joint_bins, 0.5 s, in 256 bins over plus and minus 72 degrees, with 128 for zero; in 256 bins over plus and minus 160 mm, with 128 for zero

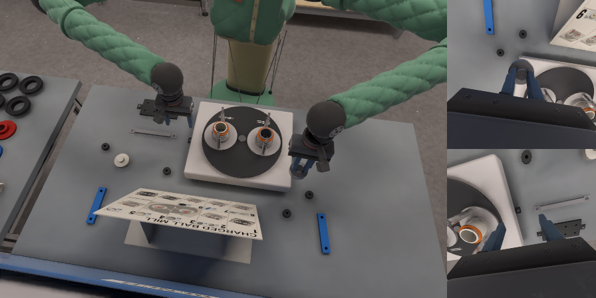R joints 99 39 -97 112 -86 84 -116, 715 -81 156, 3 2 -100, 15 -99 -1, 69. L joints 112 58 -111 109 91 -78 54, 777 339 189, 18 1 -98, 7 -100 0, 23. Torso joints 587. Base. Camera 1129 197 903, -43 -12 -89, -28 96 0

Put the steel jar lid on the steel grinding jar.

127 137 127 115 128 130 106 161 134 126 133 146 132 121 151 0 128 128 128 128
